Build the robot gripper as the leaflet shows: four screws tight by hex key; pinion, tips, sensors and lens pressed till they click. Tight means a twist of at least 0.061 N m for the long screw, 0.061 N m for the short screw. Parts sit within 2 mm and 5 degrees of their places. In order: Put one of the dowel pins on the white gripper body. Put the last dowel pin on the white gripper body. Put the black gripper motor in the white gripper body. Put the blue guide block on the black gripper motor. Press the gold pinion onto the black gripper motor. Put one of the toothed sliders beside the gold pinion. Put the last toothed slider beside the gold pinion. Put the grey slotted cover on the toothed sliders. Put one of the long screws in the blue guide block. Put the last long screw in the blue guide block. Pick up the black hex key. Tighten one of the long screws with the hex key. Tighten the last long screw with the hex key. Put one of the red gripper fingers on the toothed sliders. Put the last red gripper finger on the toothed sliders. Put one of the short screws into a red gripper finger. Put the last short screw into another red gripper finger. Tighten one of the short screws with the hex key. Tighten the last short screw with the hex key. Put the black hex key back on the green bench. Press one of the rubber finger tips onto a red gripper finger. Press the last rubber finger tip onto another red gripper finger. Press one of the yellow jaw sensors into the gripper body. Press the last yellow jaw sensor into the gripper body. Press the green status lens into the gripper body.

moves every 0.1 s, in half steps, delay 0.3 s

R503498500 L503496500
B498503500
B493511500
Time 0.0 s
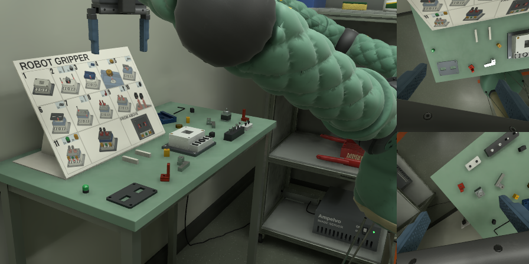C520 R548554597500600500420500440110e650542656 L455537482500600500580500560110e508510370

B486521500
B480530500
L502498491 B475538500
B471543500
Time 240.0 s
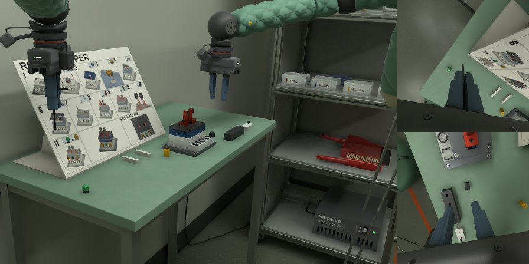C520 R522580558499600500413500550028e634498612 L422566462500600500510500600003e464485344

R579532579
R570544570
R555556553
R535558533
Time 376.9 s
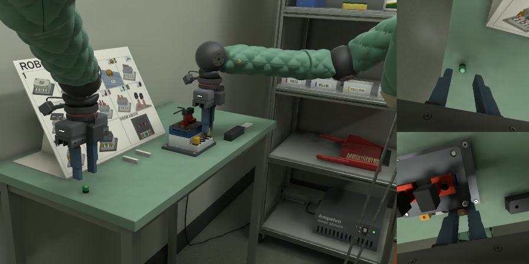C520 R509600533500600500549500587015e624552586 L440602453500600500549500587034e464486343

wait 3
R504498498
R504500498499502502500
R506502499
R504506501500500500500
R503508500
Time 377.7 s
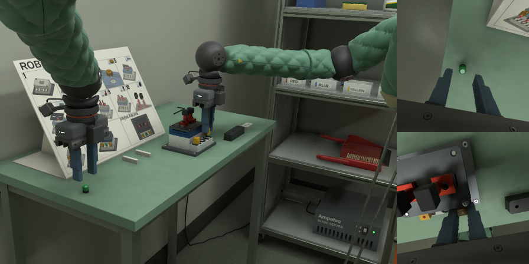C520 R509600533500600500549500587015e625553585 L440602453500600500549500587034e464486344

R501510498
R503506500
hold
R503498500
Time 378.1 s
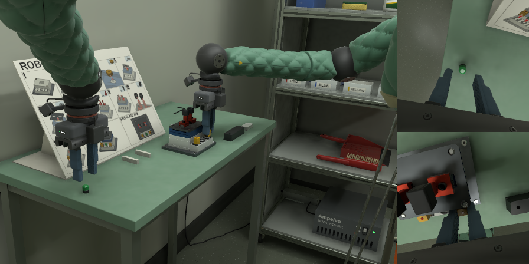C520 R509602533500600500549500587015e625554585 L440602453500600500549500587034e464486343

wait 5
R503504500
R503510500
R503514500
R503518500
hold
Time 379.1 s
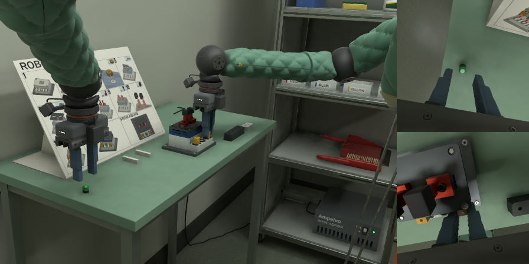C520 R509603533500600500549500587015e625554585 L440602453500600500549500587034e464486344

hold
R503510500
R503502500
R503500500
R503498500
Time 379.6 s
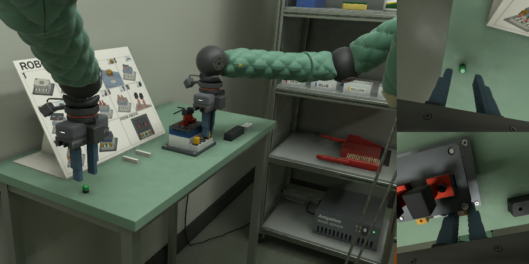C520 R509603533500600500549500587015e625554585 L440602453500600500549500587034e464486344

hold
hold
hold
hold
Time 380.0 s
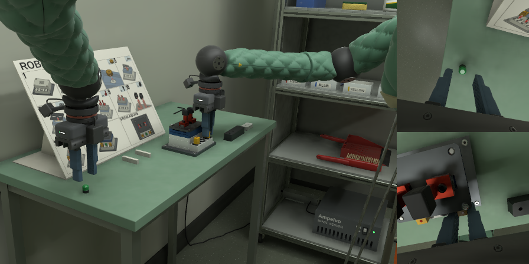C520 R509603533500600500549500587015e625554585 L440602453500600500549500587034e464486344

L503512500
L503528500
L501532498
L502526501
L503512500
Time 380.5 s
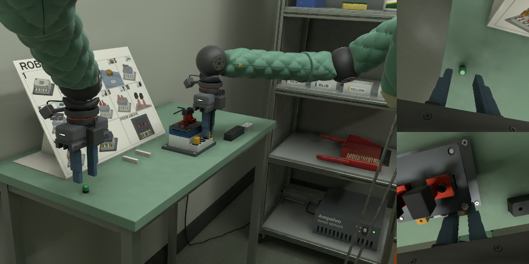C520 R509603533500600500549500587015e625554585 L440605452500600500549500587034e464487345

L503502500
hold
hold
L503496500500500500466
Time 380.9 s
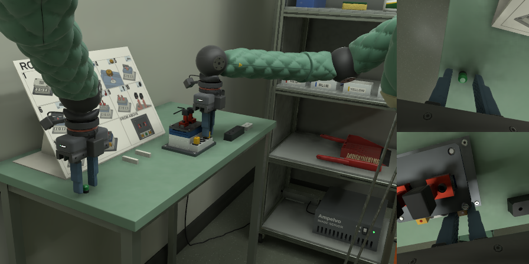C520 R509603533500600500549500587015e625554585 L440609452500600500549500587034e463488346

hold
hold
hold
hold
hold
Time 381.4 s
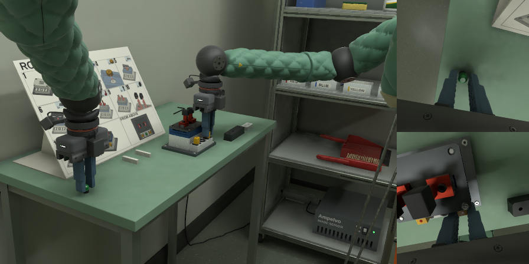C520 R509603533500600500549500587015e625554585 L440609453500600500549500587013e463488347

R503498500500500500511
hold
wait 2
R503492500 L503486500
R503484500 L504470501
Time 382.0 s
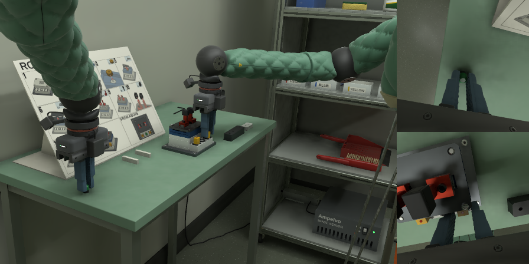C520 R509603533500600500549500587026e625554585 L440609453500600500549500587012e463488347

R503474500 L513450510
R503468500 L525434524
R506458502 L542430544
R509440504 L561436565
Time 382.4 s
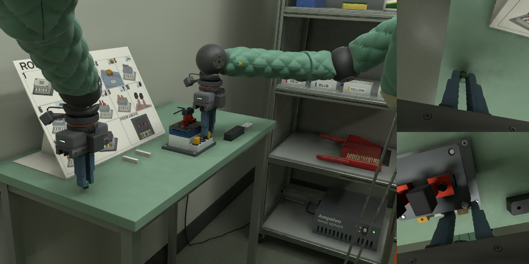C520 R509600533500600500549500587026e625553586 L441604453500600500549500587012e464487345

R525426516 L573448579
R548420536 L578464586e463504577
R572428554e554448555 L581476588
R588450563e577440565 L581482588
